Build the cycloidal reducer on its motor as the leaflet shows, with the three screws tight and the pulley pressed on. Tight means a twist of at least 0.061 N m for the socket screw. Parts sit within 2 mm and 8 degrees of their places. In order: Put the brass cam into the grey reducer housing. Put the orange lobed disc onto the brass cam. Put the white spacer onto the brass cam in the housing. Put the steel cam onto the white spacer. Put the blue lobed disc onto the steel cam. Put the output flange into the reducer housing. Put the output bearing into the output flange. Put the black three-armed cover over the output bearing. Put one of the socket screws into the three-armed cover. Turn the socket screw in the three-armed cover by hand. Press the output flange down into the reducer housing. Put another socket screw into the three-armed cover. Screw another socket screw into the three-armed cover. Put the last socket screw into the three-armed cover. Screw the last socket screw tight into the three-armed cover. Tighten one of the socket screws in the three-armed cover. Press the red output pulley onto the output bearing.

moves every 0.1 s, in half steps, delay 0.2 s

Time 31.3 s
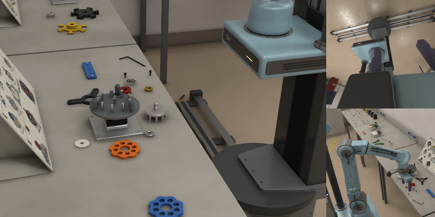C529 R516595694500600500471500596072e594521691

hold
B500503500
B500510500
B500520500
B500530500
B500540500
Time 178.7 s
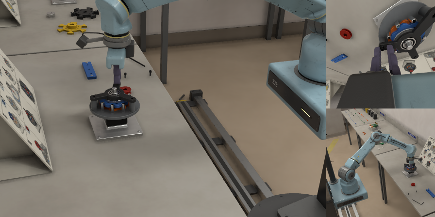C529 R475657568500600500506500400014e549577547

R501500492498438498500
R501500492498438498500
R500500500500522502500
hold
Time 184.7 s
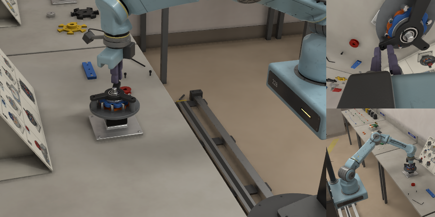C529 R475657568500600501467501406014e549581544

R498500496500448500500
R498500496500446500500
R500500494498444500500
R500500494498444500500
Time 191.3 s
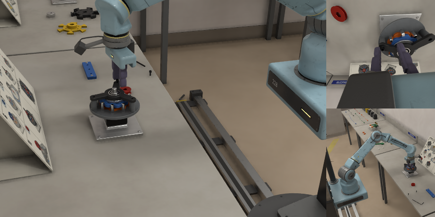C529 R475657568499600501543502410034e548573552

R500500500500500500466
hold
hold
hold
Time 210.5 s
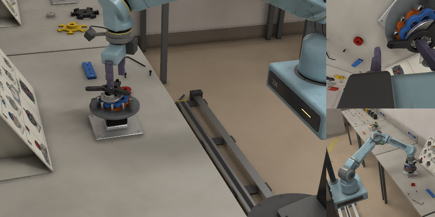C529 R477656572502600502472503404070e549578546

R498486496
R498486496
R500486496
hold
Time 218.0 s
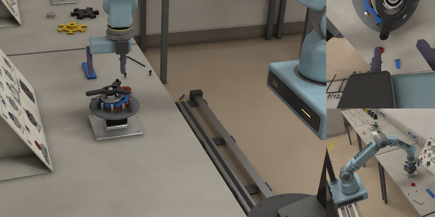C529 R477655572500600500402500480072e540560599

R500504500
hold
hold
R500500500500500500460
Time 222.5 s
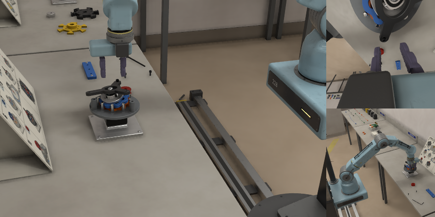C529 R477656572500600500402500480047e540560599

hold
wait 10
R500502500
hold
R500504500
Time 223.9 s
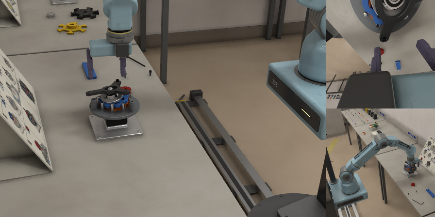C529 R477656572500600500402500480072e540560599

hold
R500502500
R500502500
hold
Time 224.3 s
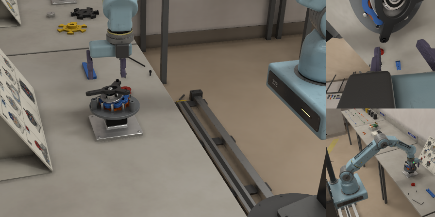C529 R477657572500600500402500480072e539561599

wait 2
R500500500500500500460
R500500500500500500460
R500500500500500500460
R500500500500500500460
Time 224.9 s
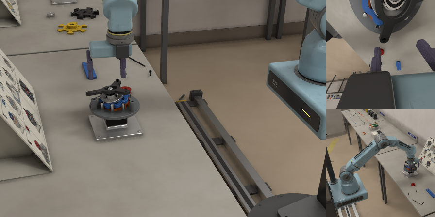C529 R477657572500600500402500480071e539561599

R500500500500500500460
R500500500500500500472
hold
hold
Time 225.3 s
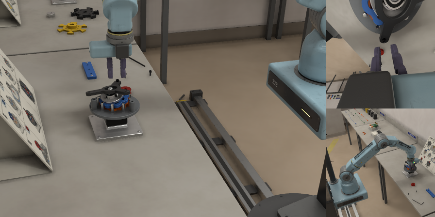C529 R477657572500600500402500480007e539561599

hold
hold
hold
hold
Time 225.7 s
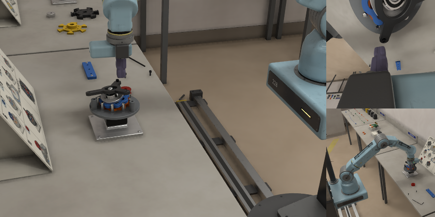C529 R477657572500600500402500480000e539561599

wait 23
R500498502
R500496504
R501494508
R501494508
R500492506
R500490504
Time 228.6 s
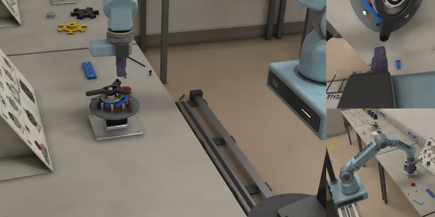C529 R477656573500600500402500480000e540560600

R500488502
R500488500
R500490500
R500490502
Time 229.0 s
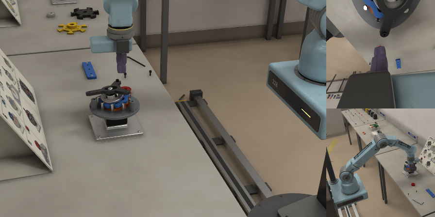C529 R477654574500600500402500480000e541559600

R500490502
R500492502
hold
hold
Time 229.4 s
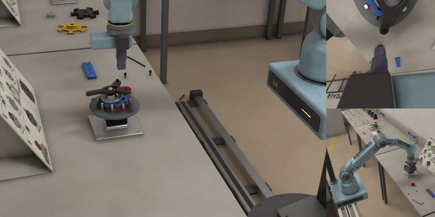C529 R477652574500600500402500480000e541558601

R508486497500500500540
R518472493500500500540
R521464489500500500540
R519470489500500500540
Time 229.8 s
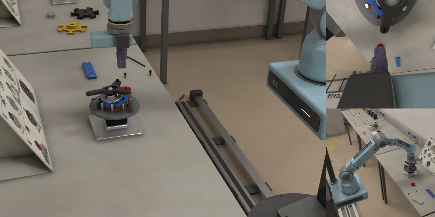C529 R478649574500600500402500480005e544555600

R512484493500500500540
R504494498500500500529
hold
hold
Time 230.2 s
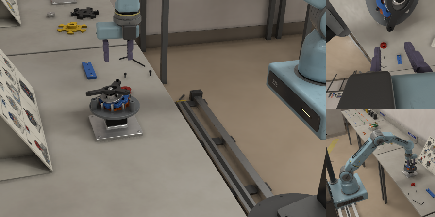C529 R482644572500600500402500480063e547552600

hold
hold
hold
hold
hold
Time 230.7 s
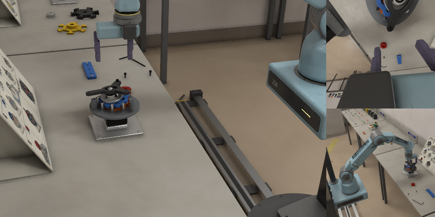C529 R481644572500600500402500480070e547552600

R500502496500514500460
R501504490500528500460
R501502486500534500460
R501502488500532500460
R501502488500532500462
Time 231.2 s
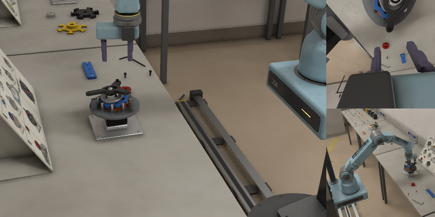C529 R481645570500600500400500497038e547552598

R499502488500534500500
R499502488500532500500
R499502488500532500500
R501502488500532500500
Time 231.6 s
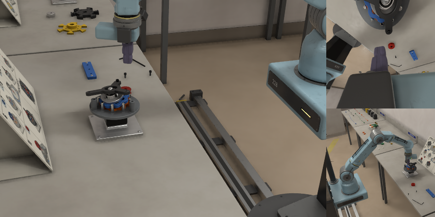C529 R481645568500600500402500518000e547553595

R501502488500532500500
R501502488500532500500
R501502488500532500500
R501502488500532500500
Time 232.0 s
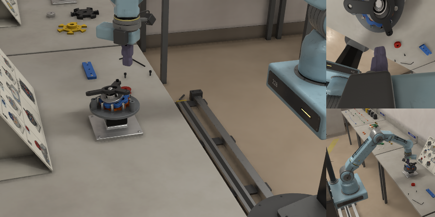C529 R481645566500600500409500542000e547553591

R501502488500532500500
R501504488500532500500
R501504488500532500500
R499506490500532500500
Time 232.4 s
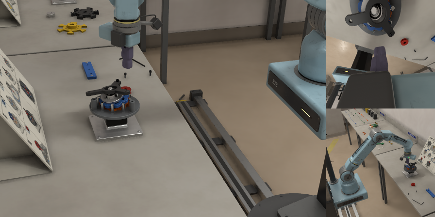C529 R482646563500600500422500563000e548553588

R499506490500532500500
R501506490500532500500
R501508490500532500500
R501508490500532500500
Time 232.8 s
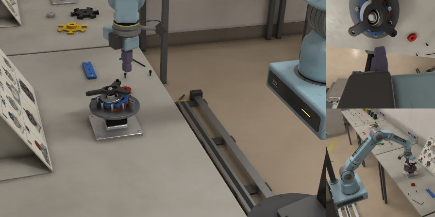C529 R482647561500600500441500580000e548554584

R501508490500532500500
R501508488500532500500
R501508490500530500500
R501506488500532500500
